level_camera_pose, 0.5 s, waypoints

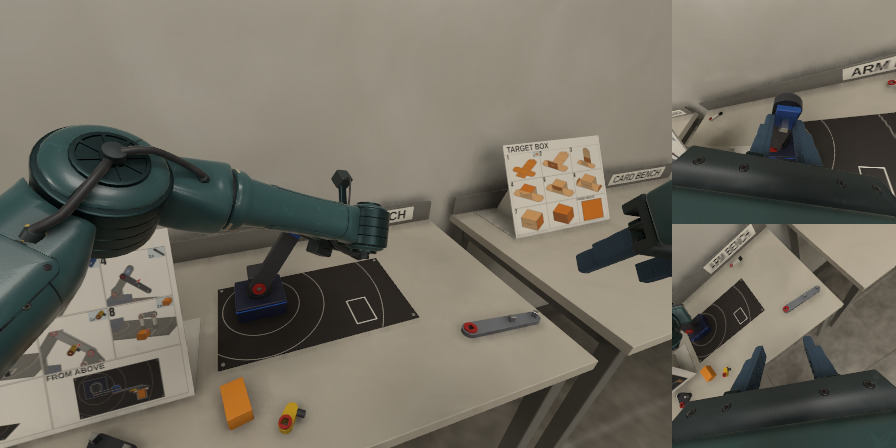R 299 201 262, -3 82 57, 99 11 -11, 53. L -70 319 528, -55 44 71, 79 56 26, 27. Base. Head 0 30. Camera 545, 0 50 87, 100 0 0
R575550315497582557599511489053 L482580382445544571579556526027 B500500500 E500500

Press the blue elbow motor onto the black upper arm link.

R575550316497582557599511489053 L482580384445545571579556526000
